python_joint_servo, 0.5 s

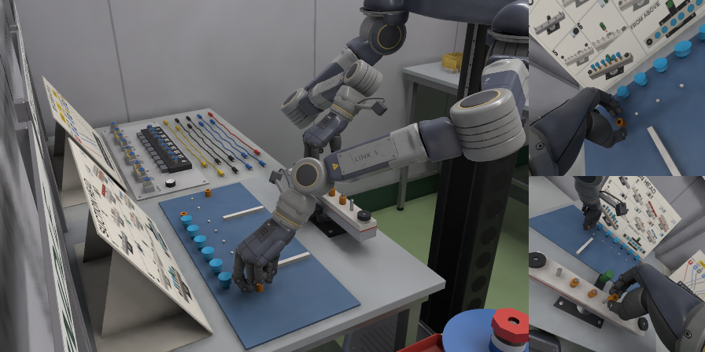R joints 18 48 -80 121 14 -111 73, 386 -22 120, 1 0 -100, 100 -1 1, 8, tips 16 33 124, 23 55 125, 7 56 126, -10 43 56, -22 41 51. L joints 28 83 -113 67 57 -41 62, 647 160 23, 0 -1 -100, -100 1 0, 28, tips 15 -25 124, 24 -68 126, 7 -68 126, -10 -40 66, -21 -39 59. Torso joints 621. Base. Camera 946 848 625, -38 -81 -45, -90 44 -3
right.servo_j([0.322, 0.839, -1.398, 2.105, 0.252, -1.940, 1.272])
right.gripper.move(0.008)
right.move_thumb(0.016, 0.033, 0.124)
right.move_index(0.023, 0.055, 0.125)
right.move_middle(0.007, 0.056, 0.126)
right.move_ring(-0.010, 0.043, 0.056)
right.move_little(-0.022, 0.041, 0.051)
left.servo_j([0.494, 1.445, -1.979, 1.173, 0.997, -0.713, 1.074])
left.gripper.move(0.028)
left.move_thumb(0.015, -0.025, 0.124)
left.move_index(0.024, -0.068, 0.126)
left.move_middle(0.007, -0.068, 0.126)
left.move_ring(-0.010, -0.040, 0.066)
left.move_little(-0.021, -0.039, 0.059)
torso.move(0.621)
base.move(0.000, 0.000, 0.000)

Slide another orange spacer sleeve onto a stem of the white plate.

right.servo_j([0.327, 0.833, -1.408, 2.100, 0.249, -1.932, 1.272])
right.gripper.move(0.000)
right.move_thumb(0.016, 0.045, 0.120)
right.move_index(0.023, 0.050, 0.124)
right.move_middle(0.006, 0.051, 0.124)
right.move_ring(-0.011, 0.043, 0.056)
right.move_little(-0.021, 0.041, 0.051)
left.servo_j([0.493, 1.441, -1.981, 1.169, 0.993, -0.710, 1.074])
left.gripper.move(0.027)
left.move_little(-0.021, -0.040, 0.059)
